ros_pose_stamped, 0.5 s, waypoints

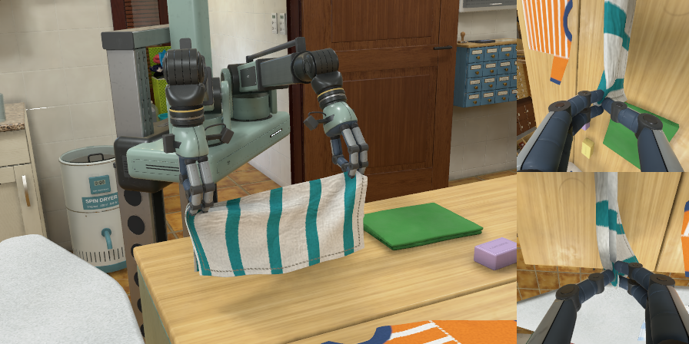R 338 -715 1044, -1 0 -100, 78 -63 -1, 0, tips 0 7 141, 12 24 146, -12 24 146. L 564 -437 1039, 38 -32 -87, -68 54 -50, 0, tips 0 7 143, 12 -6 145, -12 -6 145. Camera 853 -1560 1404, -39 87 -30, 92 40 -4
right_pose: {position: {x: 0.3384, y: -0.7150, z: 1.0440}, orientation: {x: -0.901, y: -0.433, z: 0.002, w: 0.003}}
right_gripper: {position: 0.0000}
right_thumb: {thumb_x: 0.0000, thumb_y: 0.0069, thumb_z: 0.1408}
right_index: {index_x: 0.0115, index_y: 0.0237, index_z: 0.1458}
right_middle: {middle_x: -0.0115, middle_y: 0.0237, middle_z: 0.1457}
left_pose: {position: {x: 0.5643, y: -0.4370, z: 1.0387}, orientation: {x: -0.416, y: 0.872, z: -0.235, w: 0.105}}
left_gripper: {position: 0.0000}
left_thumb: {thumb_x: 0.0000, thumb_y: 0.0070, thumb_z: 0.1426}
left_index: {index_x: 0.0115, index_y: -0.0057, index_z: 0.1454}
left_middle: {middle_x: -0.0115, middle_y: -0.0059, middle_z: 0.1454}

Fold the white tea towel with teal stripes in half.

right_pose: {position: {x: 0.3457, y: -0.7165, z: 1.0444}, orientation: {x: -0.902, y: -0.433, z: 0.002, w: 0.001}}
right_thumb: {thumb_x: 0.0000, thumb_y: 0.0194, thumb_z: 0.1322}
right_index: {index_x: 0.0115, index_y: 0.0093, index_z: 0.1415}
right_middle: {middle_x: -0.0115, middle_y: 0.0088, middle_z: 0.1407}
left_pose: {position: {x: 0.5670, y: -0.4382, z: 1.0068}, orientation: {x: -0.417, y: 0.871, z: -0.236, w: 0.106}}
left_thumb: {thumb_x: 0.0000, thumb_y: -0.0087, thumb_z: 0.1343}
left_index: {index_x: 0.0115, index_y: 0.0086, index_z: 0.1382}
left_middle: {middle_x: -0.0115, middle_y: 0.0094, middle_z: 0.1375}
